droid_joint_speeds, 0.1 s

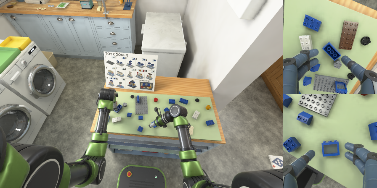R joints -9 -4 102 44 -99 63, 446 -64 65, 26 19 -95, 58 -81 0, 66, tips 0 -42 145, 12 41 146, -12 41 147. L joints 0 1 105 -9 -66 -166, 535 237 107, 0 0 -100, 97 23 0, 50, tips 0 34 146, 12 -33 147, -12 -33 146. Torso joints 788. Base. Camera 104 7 902, 56 5 -83, 9 -100 0

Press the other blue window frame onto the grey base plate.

[-0.16, 0.36, -0.39, -0.18, -0.36, 0.49, 0.47, 0.000, 0.000, 0.000, 0.000, 0.000, 0.000, 0.000, 0.000, 0.000, 0.00, 0.00, 0.00, 0.00, 0.00, 0.00, 0.60, 0.000, 0.000, 0.000, 0.000, 0.000, 0.000, 0.000, 0.000, 0.000, 0.000, 0.000, 0.000, 0.00]
